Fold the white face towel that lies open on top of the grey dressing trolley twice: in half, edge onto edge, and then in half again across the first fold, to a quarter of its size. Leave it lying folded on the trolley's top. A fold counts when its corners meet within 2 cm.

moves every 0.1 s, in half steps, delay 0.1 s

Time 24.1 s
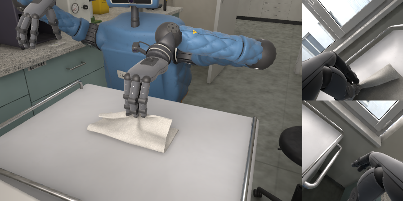C528 R420553450500600500455500411096t517487622i529606624m506607625r482607621e377532523 L494575380485593466538538584000t516466624i524448625m506450625r487452621e586557437

L499498503
hold
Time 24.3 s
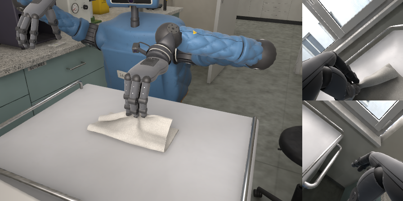C528 R419553450500600500455500411096t517487622i529606624m506607625r482607621e377532523 L494575380484593465538538584000t516466624i524448625m506450625r487452621e586557437

hold
hold
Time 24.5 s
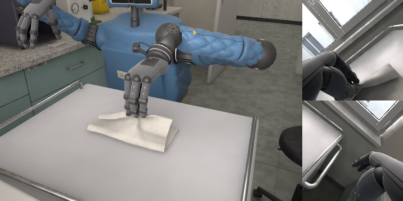C528 R420553450500600500455500411096t517487622i529606624m506607625r482607621e377532523 L494575380484593466538538584000t516466624i524448625m506450625r487452621e586557437

hold
hold
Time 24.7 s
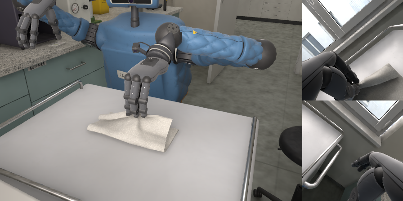C528 R420553450500600500455500411096t517487622i529606624m506607625r482607621e377532523 L494575380484593466538538584000t516466624i524448625m506450625r487452621e586557437

L507512519498500501500
L512526537497498502500
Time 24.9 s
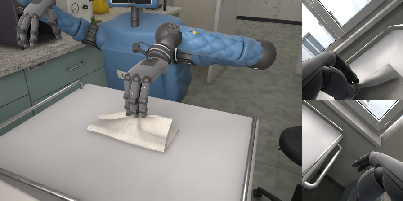C528 R419553450500600500455500411096t517487622i529606624m506607625r482607621e377532523 L494576380484593466538538584000t516466624i524448625m506450625r487452621e586557437

L514528536
L510524525
